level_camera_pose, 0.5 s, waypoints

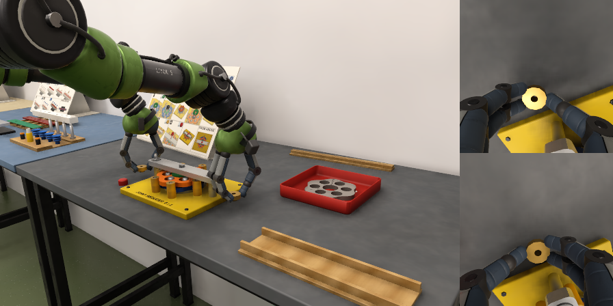R -3 311 756, -6 100 -3, -87 -7 -49, 21, tips 0 -19 145, 12 18 147, -12 19 146. L -246 313 970, -7 100 -2, 96 7 27, 21, tips 0 19 145, 12 -19 147, -12 -19 146. Base. Camera 1202, -1 29 96, 100 4 0
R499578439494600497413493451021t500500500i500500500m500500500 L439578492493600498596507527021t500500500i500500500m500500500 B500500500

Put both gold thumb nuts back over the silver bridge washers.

R491561446495600496424494436006t500510496i500491497m500492497 L447561485493600498596507528006t500490497i500510497m500507498
